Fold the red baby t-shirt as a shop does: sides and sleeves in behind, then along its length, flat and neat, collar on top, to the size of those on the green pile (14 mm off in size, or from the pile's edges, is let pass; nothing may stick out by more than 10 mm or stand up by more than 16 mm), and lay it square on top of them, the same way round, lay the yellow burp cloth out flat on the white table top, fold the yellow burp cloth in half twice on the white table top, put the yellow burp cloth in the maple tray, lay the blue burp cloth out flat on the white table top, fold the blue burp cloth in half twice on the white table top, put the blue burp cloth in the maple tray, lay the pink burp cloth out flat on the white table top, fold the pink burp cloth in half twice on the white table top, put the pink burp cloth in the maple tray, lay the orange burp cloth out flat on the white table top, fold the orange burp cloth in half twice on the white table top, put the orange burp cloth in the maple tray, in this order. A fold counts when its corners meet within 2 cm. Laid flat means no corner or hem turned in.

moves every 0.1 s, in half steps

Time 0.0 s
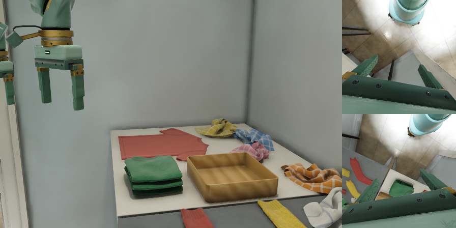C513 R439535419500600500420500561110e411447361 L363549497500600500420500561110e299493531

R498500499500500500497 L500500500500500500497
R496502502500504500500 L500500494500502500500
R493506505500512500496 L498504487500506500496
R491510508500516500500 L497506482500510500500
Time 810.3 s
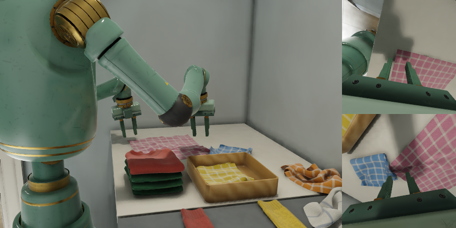C513 R528585525511599510403509524036e503544451 L458596557511599509593486533036e384561565

R562510529504522495500
R553514527504518495500
R547522522501516496500
R543530521501514496497
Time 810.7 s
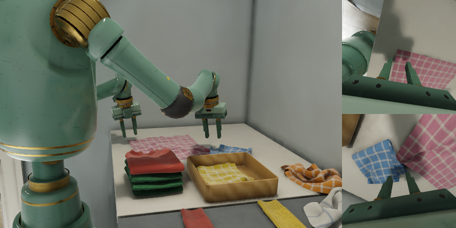C513 R542590531515598509409510539036e504540459 L458596557511599509593486533036e384561565

R538532517503510497500
R531528513503508497500
R518514507
hold
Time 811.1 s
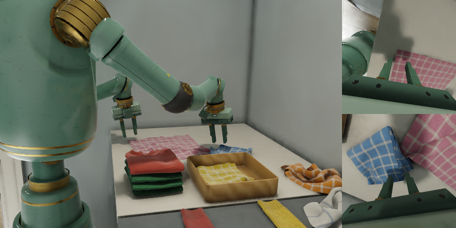C513 R548594533517598509411511544033e504538465 L458596557511599509593486533036e384561565

hold
hold
hold
hold
R500506500499502502500
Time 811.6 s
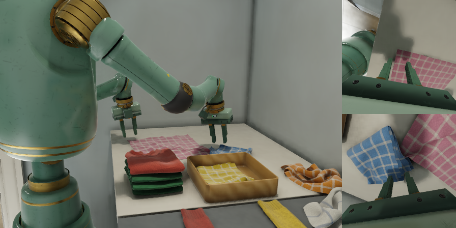C513 R547594533517598510411511544033e504538465 L458596557511599509593486533036e384561565

R501512498499502502504
R501512498499500502500
R500512500499500502500
R500506500499500502500
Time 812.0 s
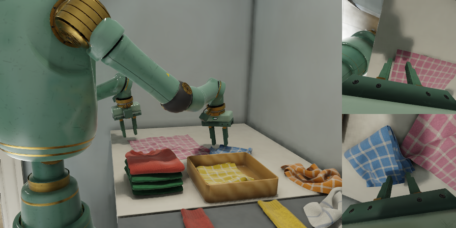C513 R548597533516598508411511544037e503538466 L458596557511599509593486533036e384561565

hold
hold
hold
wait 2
R500504500
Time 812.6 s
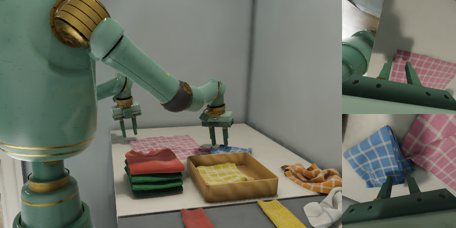C513 R548598533515599508411510544037e503537466 L458596557511599509593486533036e384561565

R500512500
R500516500
R500516500
R500514500
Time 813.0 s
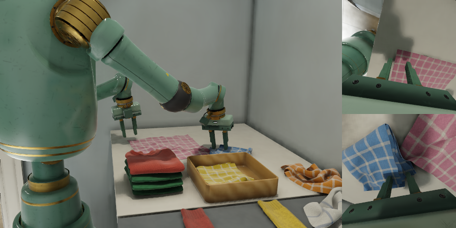C513 R548601533515599508411510544037e503538467 L458596557511599509593486533036e384561565

R500508500
hold
R500504500
hold
R500502500
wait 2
R501502498500500500496
